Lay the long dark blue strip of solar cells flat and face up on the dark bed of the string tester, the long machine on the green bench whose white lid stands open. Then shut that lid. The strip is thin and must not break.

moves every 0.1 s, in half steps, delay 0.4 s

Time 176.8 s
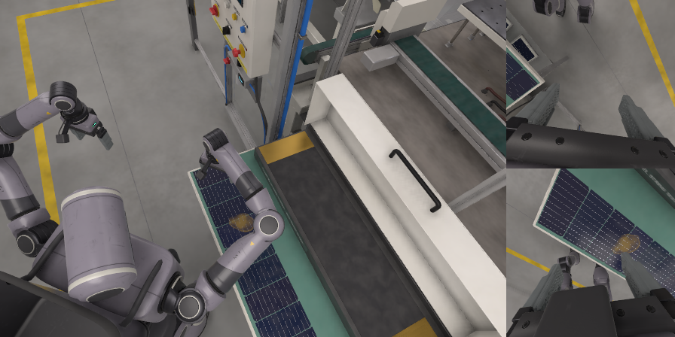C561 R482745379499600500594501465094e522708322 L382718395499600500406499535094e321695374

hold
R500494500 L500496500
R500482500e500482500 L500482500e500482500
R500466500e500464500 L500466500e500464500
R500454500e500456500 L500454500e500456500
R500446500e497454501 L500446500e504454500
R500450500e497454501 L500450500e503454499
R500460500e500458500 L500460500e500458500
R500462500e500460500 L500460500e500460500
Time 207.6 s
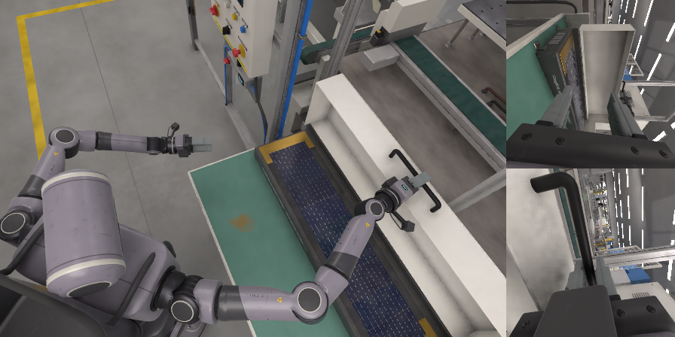C561 R636694353587506549505400502014e544696269 L474752416600503507505402480056e357717392

R480490486497500501500
R455488472494500504500
R426492459492502510500
R407498450491502514500
R400510448490502515500
R400518448490500515500
R398530447489500517500
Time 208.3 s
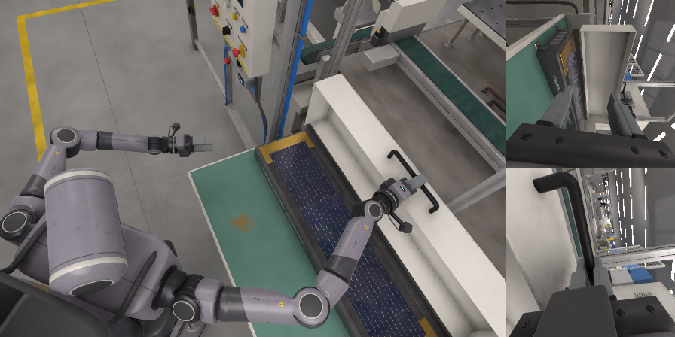C561 R631694351586510550509400504014e544699261 L474752417600503507505402480056e357717392

R402540448489500519500
R404550449489502519500
R407560450488502521500e484558475
R413572453487500523500
R421580455487500523500
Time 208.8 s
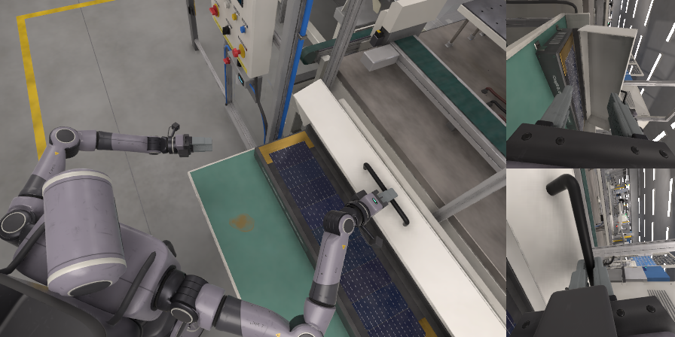C561 R605700340583527548525404511014e541717249 L474752417600503507505402480056e357717392

R426588459486502525500
R433598462486502525500
R441606465485502524500
R446614467486500527500e467544473
R455616472486500525500
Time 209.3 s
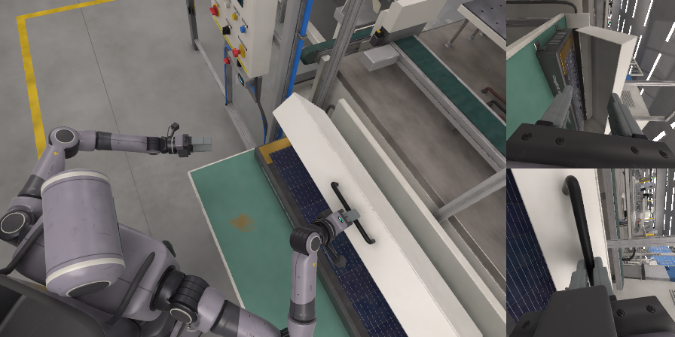C561 R580717328576546545542411519014e536732243 L474752416600503507504402480056e357717392

R462616475487502523500
R474608479488502521500
R480598484489502519500
R488582487490502515500
R493568489491500514500
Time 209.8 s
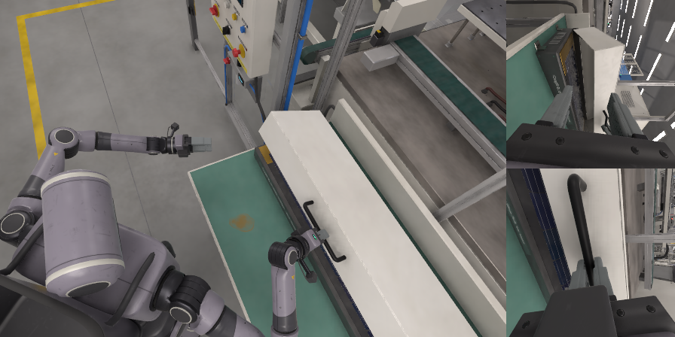C561 R565740321567562541556422526014e527745236 L473751416600503507504402480056e357717392

R499546491495500509500
R501532492
R503524493496502505500
R503522493
R505518493
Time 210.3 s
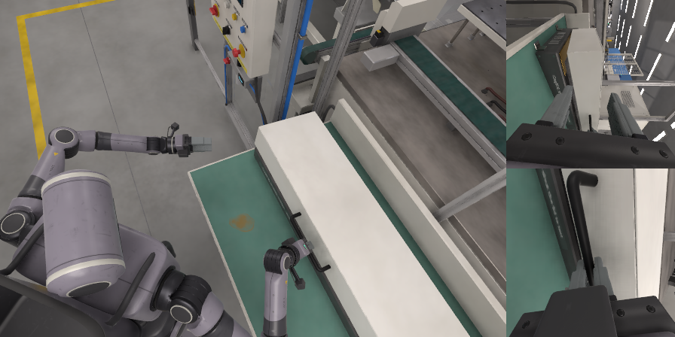C561 R560760319558573537566432531014e521749233 L473751416600503507505402480056e357717392

R505518493497502503500
R505516493
R505516493497502503500
R505514493497502503500
R505516493
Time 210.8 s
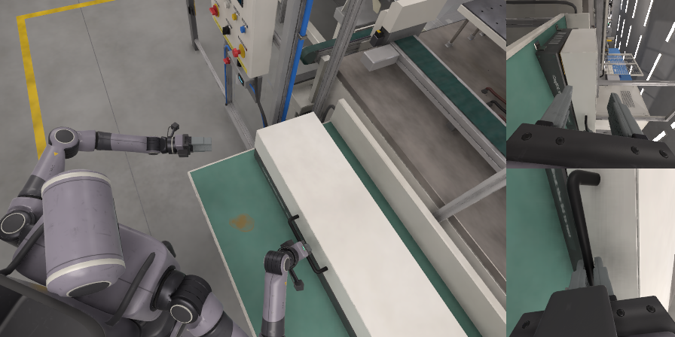C561 R560764318557574536568433531014e520750232 L474751416600503507505402480056e357717392

hold
hold
R503502499500500500500
hold
hold
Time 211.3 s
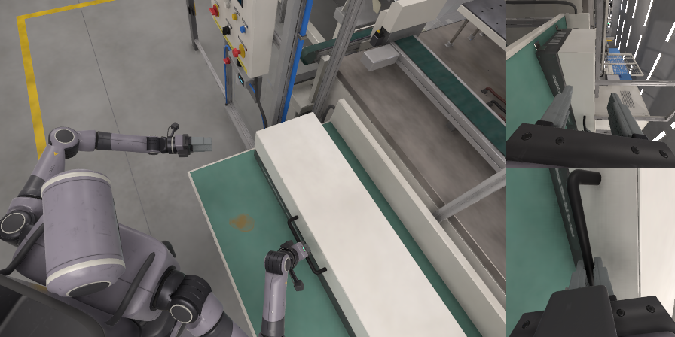C561 R559766318555575535569435532014e520750232 L473751416600503507504402480056e357717392

hold
R500500500
hold
hold
hold
R500500500500500500519
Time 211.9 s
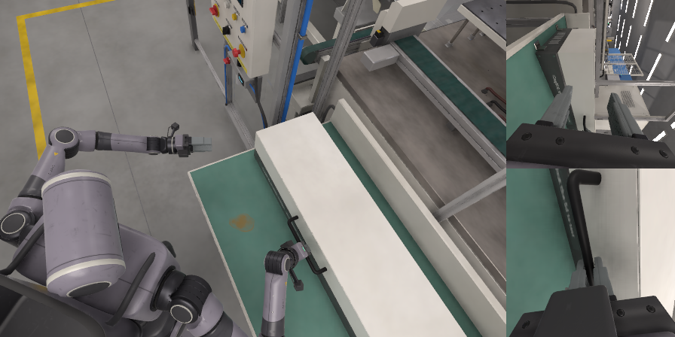C561 R559766318555575535569435532014e520750232 L474752416600503507505402480056e357717392

hold
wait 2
R499498497
R491488490497500501500
R479474482497502503507
R468454477495502507500
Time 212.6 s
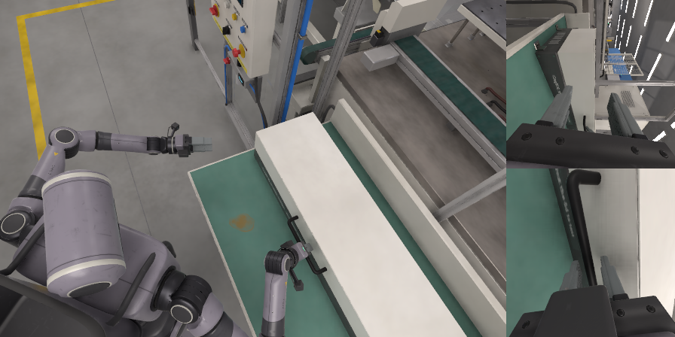C561 R559766318555575535569435532033e520750232 L474751416600503507505402480056e357717392

R460440476493500512510
R458434480492500516500e538468518
R461440483490500520507e545446517
R469450486490500520500e541442511
R476462489492500516500e530452507
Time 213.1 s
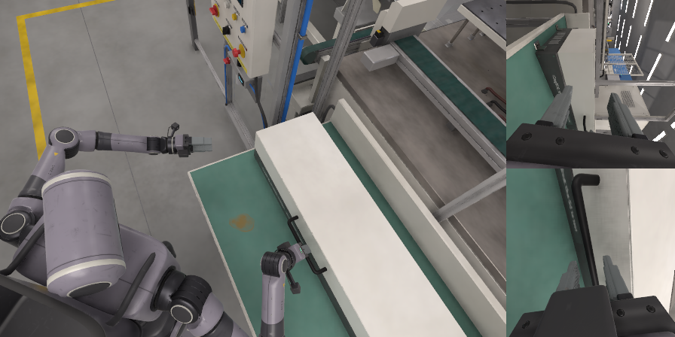C561 R553757313552579532572439534050e522749233 L474751416600503507505402480056e357717392

R487480495e516474504
Re504490500
R500500500
hold
hold
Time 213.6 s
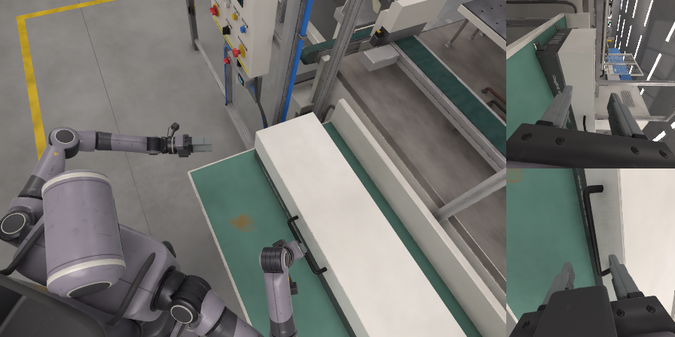C561 R546745310540587527579452537057e531737236 L474752416600503507505402480056e357717392

hold
hold
hold
hold
hold
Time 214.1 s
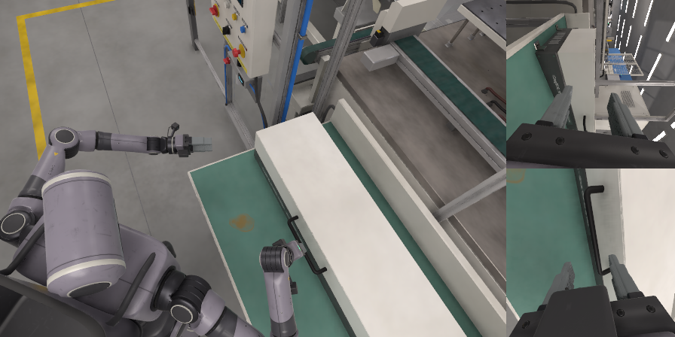C561 R546745310540588527580452537057e531737236 L474751416600503507505402480056e357717392

hold
hold
hold
hold
hold
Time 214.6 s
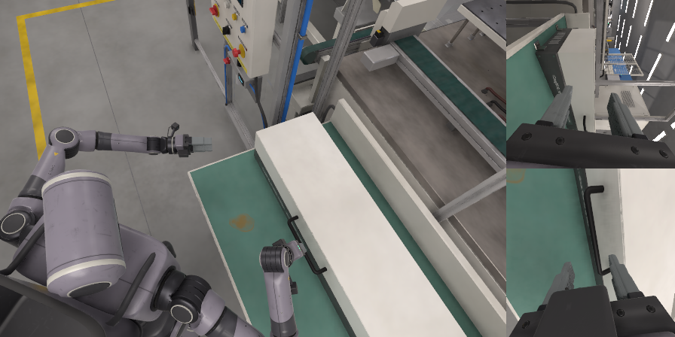C561 R546745310540588527580452537057e531737236 L474752416600503507505402480056e357717392

done
